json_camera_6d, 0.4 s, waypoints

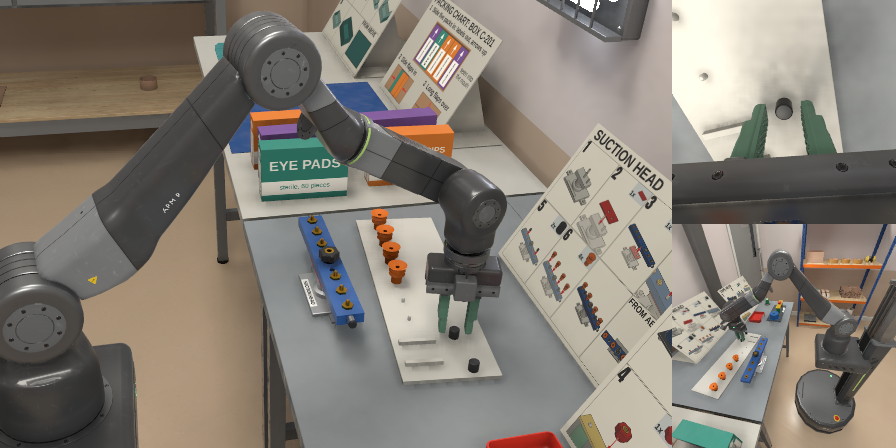R 191 160 1247, -4 86 52, 100 6 -2, 31. Base. Camera 809, 4 -85 -52
{"arm": {"position": [0.191, 0.160, 1.247], "rotation": [0.048, -0.515, 0.856, 0.998, 0.059, -0.020], "gripper": 0.031}, "base": [0.000, 0.000, 0.000]}

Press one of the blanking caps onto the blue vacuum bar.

{"arm": {"position": [0.191, 0.168, 1.251], "rotation": [0.048, -0.515, 0.856, 0.998, 0.059, -0.021], "gripper": 0.031}, "base": [0.000, 0.000, 0.000]}
